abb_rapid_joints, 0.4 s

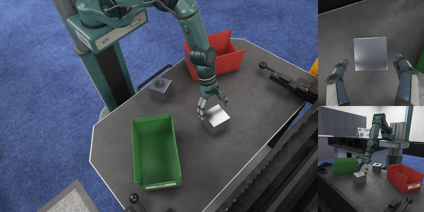R joints -14 -2 60 98 96 -11 21, 610 102 90, 39 -10 -92, -23 -97 0, 97, tips 0 -56 123, 10 56 124, -10 56 124. Torso joints 787. Camera 887 -307 836, -49 30 -82, 66 75 -11
MoveAbsJ [-13.6,-1.8,60.2,97.9,95.7,-11.3,21.0], vmax, fine, tool0;
g_MoveTo 96.9;
Set_thumb [0.0,-55.5,122.9];
Set_index [9.7,55.7,124.0];
Set_middle [-9.7,55.7,124.0];
Set_torso [787.4];

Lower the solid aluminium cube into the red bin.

MoveAbsJ [-13.3,-1.0,68.3,89.2,97.0,-10.9,18.7], vmax, fine, tool0;
g_MoveTo 81.4;
Set_thumb [0.0,-46.6,122.3];
Set_index [9.7,45.5,123.2];
Set_middle [-9.7,45.5,123.2];
